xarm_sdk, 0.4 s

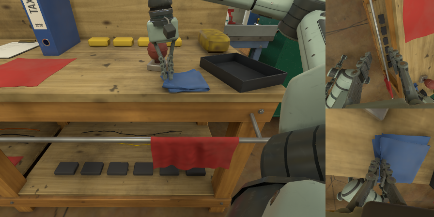R 478 -430 890, -8 -9 -99, -70 -71 12, 3. L 651 103 1047, 25 -24 -94, 66 -67 34, 44. Camera 131 -62 1108, 58 -58 -58, -70 -71 0
right.set_servo_cartesian([477.7, -429.9, 890.1, 173.2, 0.0, -44.6])
right.set_gripper_position(23)
left.set_servo_cartesian([651.1, 102.9, 1047.2, 159.8, -0.2, 44.7])
left.set_gripper_position(323)

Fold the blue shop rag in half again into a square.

right.set_servo_cartesian([468.4, -439.0, 921.2, 177.9, -0.1, -43.7])
right.set_gripper_position(36)
